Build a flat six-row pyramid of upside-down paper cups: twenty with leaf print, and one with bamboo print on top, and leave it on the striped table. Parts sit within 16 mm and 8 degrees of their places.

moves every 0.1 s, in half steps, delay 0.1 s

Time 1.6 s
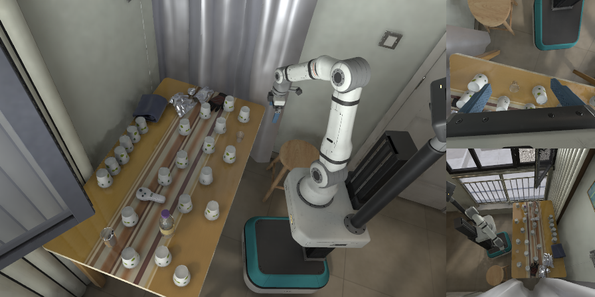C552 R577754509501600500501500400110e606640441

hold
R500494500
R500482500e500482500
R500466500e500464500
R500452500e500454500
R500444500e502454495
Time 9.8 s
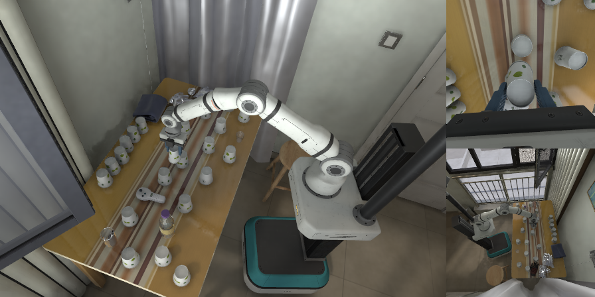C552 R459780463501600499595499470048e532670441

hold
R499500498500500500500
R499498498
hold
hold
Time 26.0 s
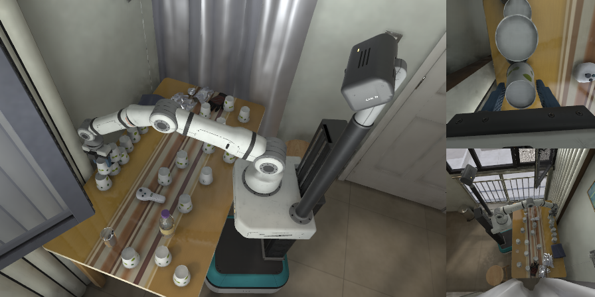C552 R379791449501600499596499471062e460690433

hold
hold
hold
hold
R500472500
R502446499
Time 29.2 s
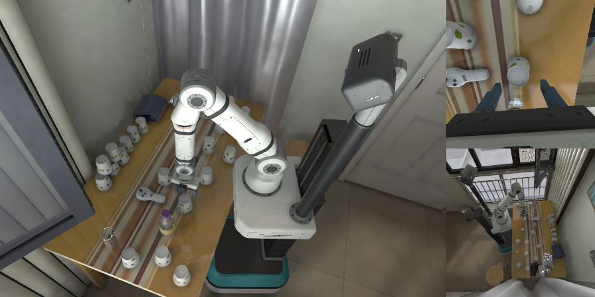C552 R476792413500600500596500471072e485642413

R491570499499502498508
R496580500500502500508
R500570500500500500508
R502548499500498500508
R500522500501500502497
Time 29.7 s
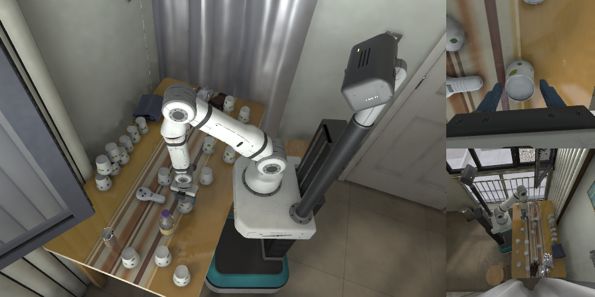C552 R475808413501600500595499470067e473657413

hold
hold
R500500500500500500497
hold
R502500499500500500497
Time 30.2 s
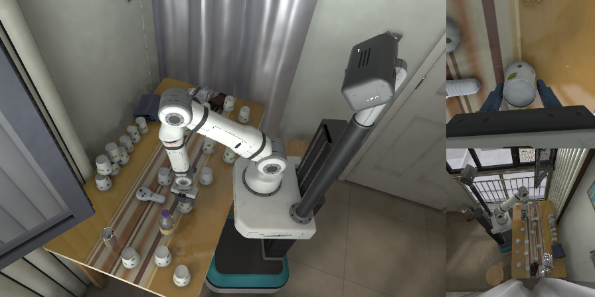C552 R475811413501600500595499470061e471660413

hold
R500498500500500500497
hold
R500496500
R499480503
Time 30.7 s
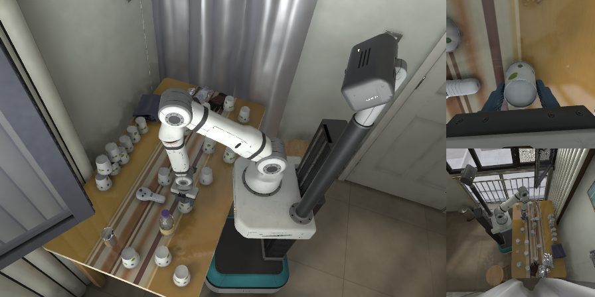C552 R475811413501600500595499470056e471659413

R494458507498500501497
R482434519498500501496
R469420533500500500508
R454418546
R446424552499500498497
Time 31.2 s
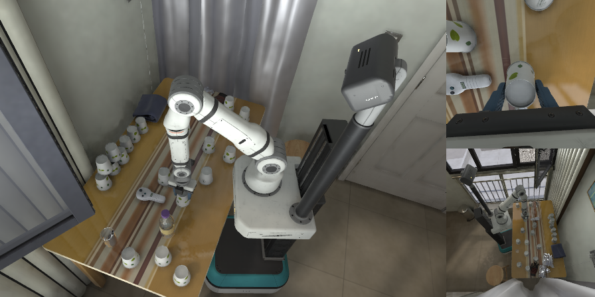C552 R470796418500600500596500471053e483644418

R438434557
R432446564500500500508
R428458570
R427468573500500500508
R425478574
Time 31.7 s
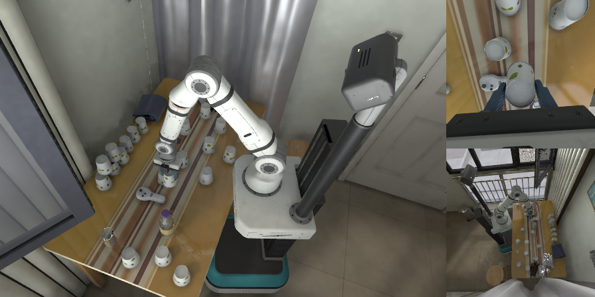C552 R453781434501600499596499470052e491638428

R424486576
R422492577
R423496579
R423500579
R424502576
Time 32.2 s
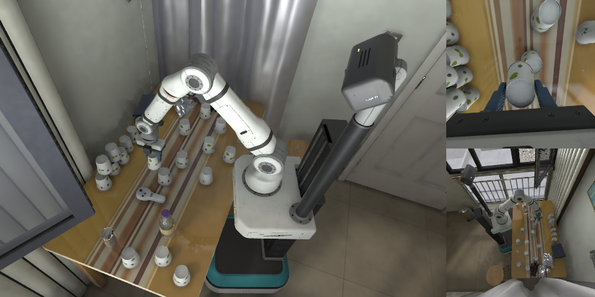C552 R436778453501600499596498470051e487644436

R424502576501500502508
R422502577
R420504578
R421506575
R419510570
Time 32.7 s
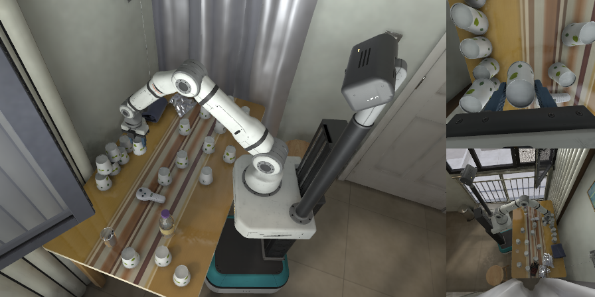C552 R415778473501600499595499470050e479658446

R422514562
R435516547
R454516531
R478510514
hold
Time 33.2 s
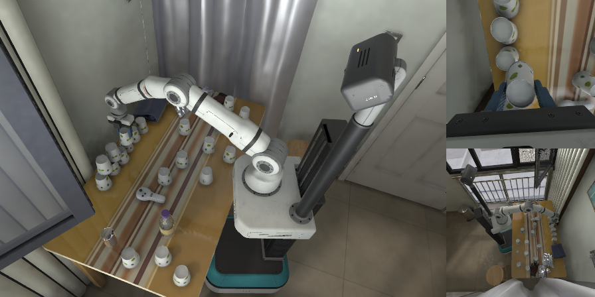C552 R398782487501600499595499470050e471678453

R500498500
hold
R497502499
R486510497
R473520498
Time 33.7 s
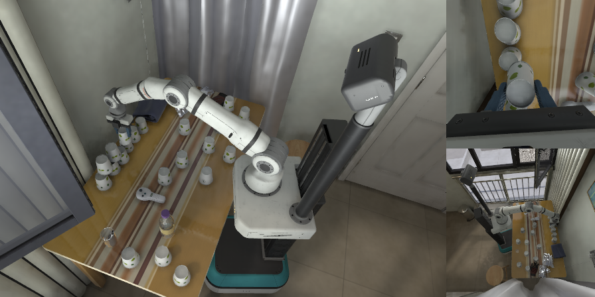C552 R397782488501600499595499470050e470680454

R471532497
R477538497
R488530498
R496518500500500500522
hold
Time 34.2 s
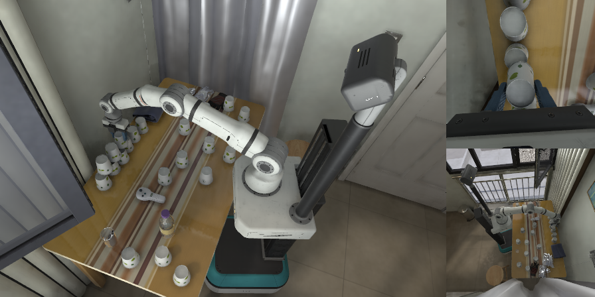C552 R391790487501600499595499470050e466690454

hold
hold
hold
hold
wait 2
R500474500
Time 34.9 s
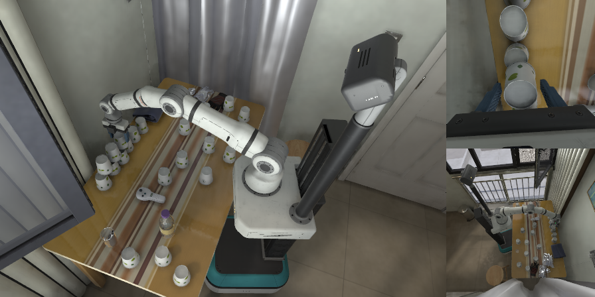C552 R391791487501600499595499470072e466691454

R501448502
R503434507
R512442517
R528462545
R545486570
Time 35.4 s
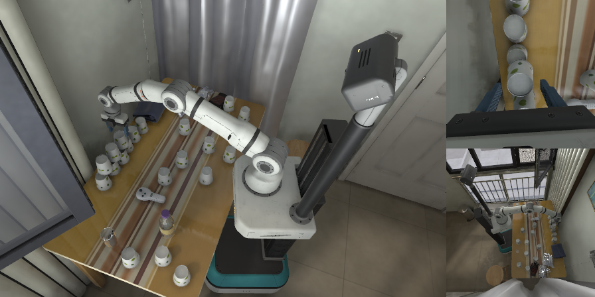C552 R393778490501600499595499470072e470682455

R557508587
R559524592
R561534591
R561538591
R560540589
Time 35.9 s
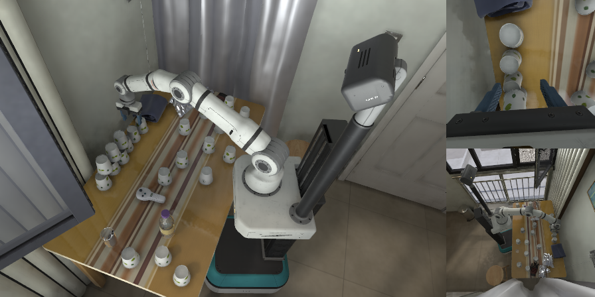C552 R407783513501600499595499470072e477684468

R555542583503500501500
R543538564
R530528544
R516516522
R506506508
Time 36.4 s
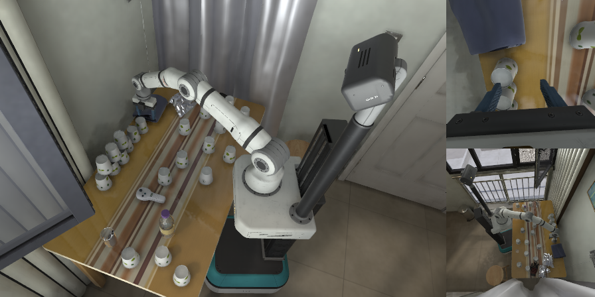C552 R419792530501600500595499470072e481690477

hold
hold
hold
B507500500
B516500500
B523500500
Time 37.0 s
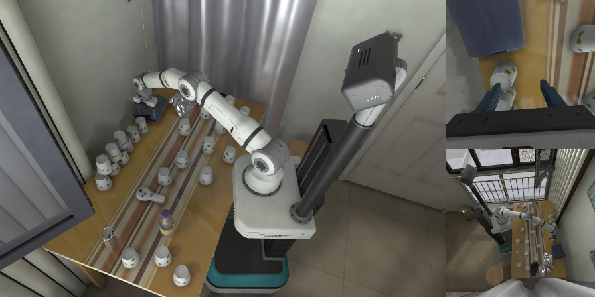C552 R419792530500600500595500470072e480690477

B523500500
B517500500
hold
hold
hold
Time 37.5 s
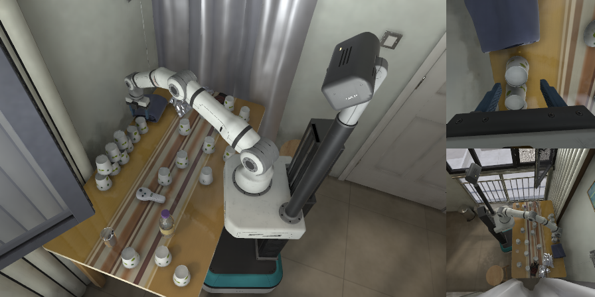C552 R409792530501600500595499470072e471690477

hold
hold
hold
R494520502
R487542506500500500497
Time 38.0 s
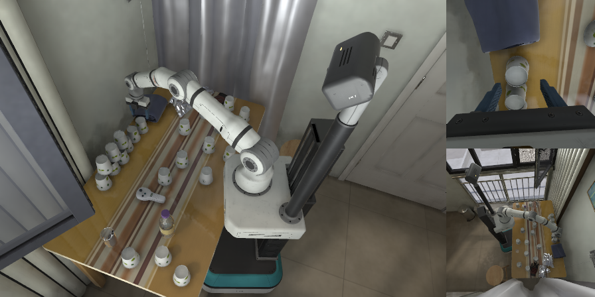C552 R409792530501600500595499470072e471692477

R491566504500500500508
R496574502
R500564500500500500497
R500544500
R500522500501500502497
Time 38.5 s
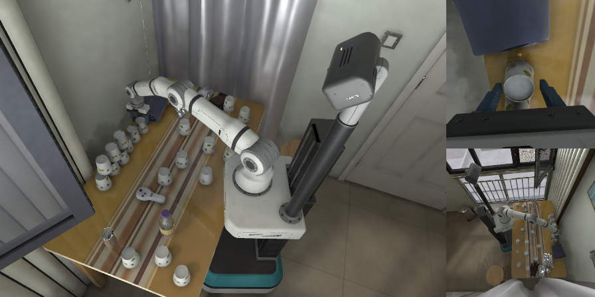C552 R407808531501600500595499470066e469706478

hold
R501500502500500500497
hold
R500500500500500500497
hold
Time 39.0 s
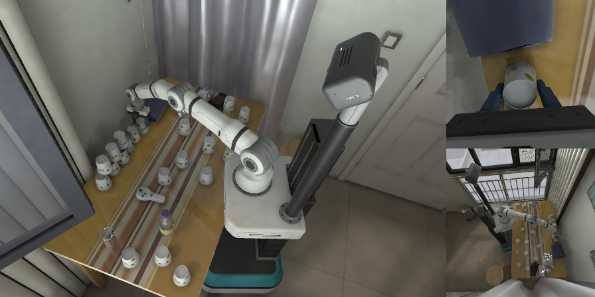C552 R407810531501600500595499470059e469707478

hold
R500500500500500500497
hold
hold
R501496502500500500497
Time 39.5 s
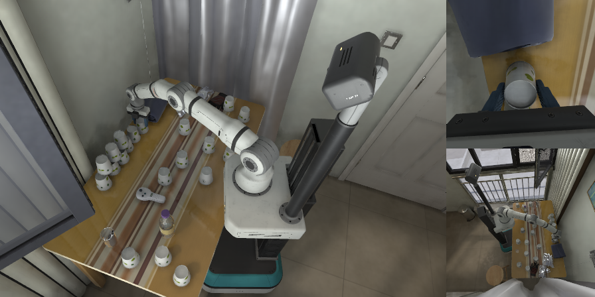C552 R407810531501600500595499470055e469707478

R498492505
R493492514
R489498520
R491504519500500500497
R494506511500500500496
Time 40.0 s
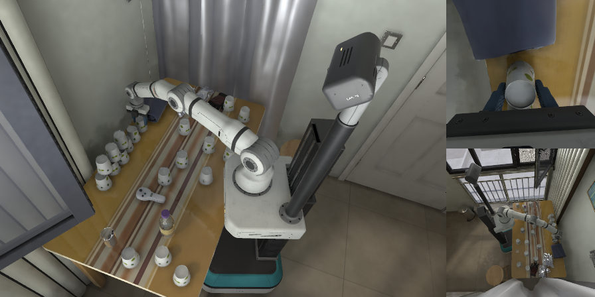C552 R406809534501600500595499470053e469713479

R498504505
R499504503500500500520
hold
hold
hold
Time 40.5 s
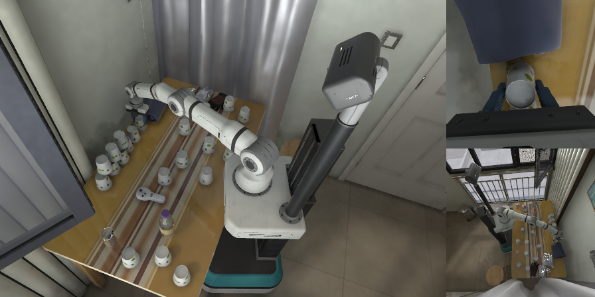C552 R405810535501600500595499470059e470716479

hold
hold
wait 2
R500474500
R502448499
R509426496
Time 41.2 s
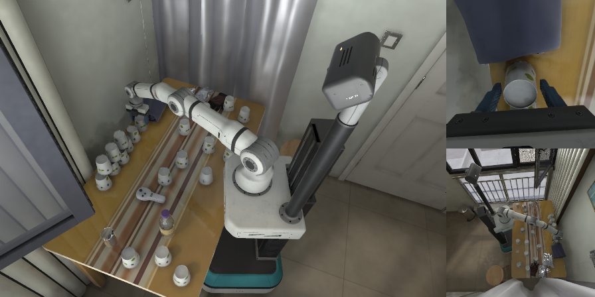C552 R405809535501600500595499470071e470714479

R525426492
R552428484
R580436472
R599448466
R606462463
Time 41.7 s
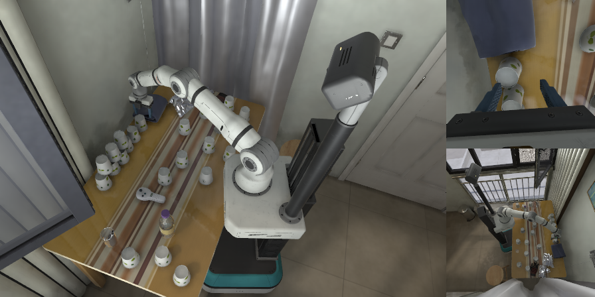C552 R418790531500600500595500470071e477678477

R609478464
R611486463
R612492463
R612496463
R612500463
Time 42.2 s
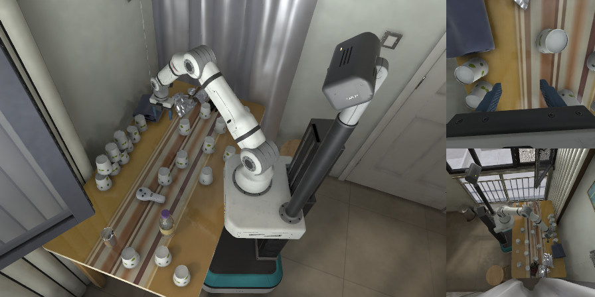C552 R446785521500600500595500470071e490657474

R612500463
R612502463
R610504461
R611506463
R611510463501500497500
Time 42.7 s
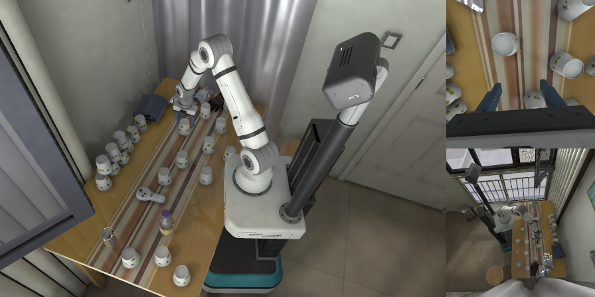C552 R475786511500600500596500470071e503646474

R609516464
R602520465
R581520472
R557518480
R528512490
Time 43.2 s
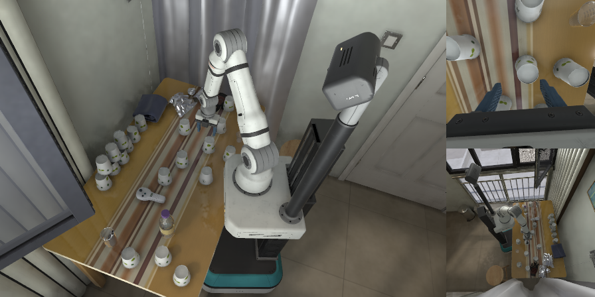C552 R500791503500600500596500470071e513644477

hold
hold
hold
R498522501
R497546503500500500497
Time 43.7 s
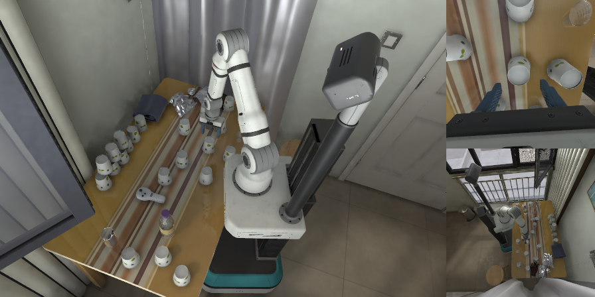C552 R502792502501600500596499471071e514644478

R497570503500500500508
R496578502
R498566501501500502497
R500546500
R502522499
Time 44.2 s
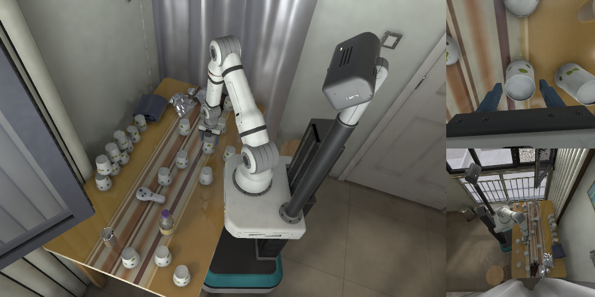C552 R502808502501600500596499471069e509658488

hold
R499500503500502500497
hold
R500500500500500500497
hold
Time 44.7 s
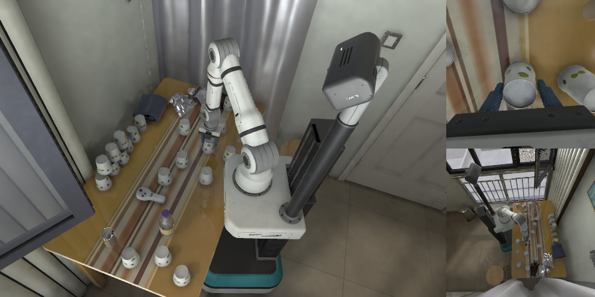C552 R502811502500600500595500470062e508661489

R500498500500500500497
hold
R500500500
R500496500
R497480499500500500497
